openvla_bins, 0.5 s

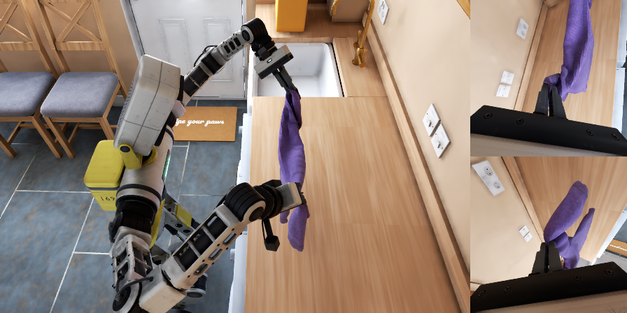R 149 104 808, 62 8 78, -73 40 55, 4. L 173 -213 1072, 56 81 15, -74 41 54, 5. Base. Camera 1998, -4 -64 -77

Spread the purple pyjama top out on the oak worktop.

142 98 91 128 128 128 12 142 99 92 128 128 128 0 128 128 128
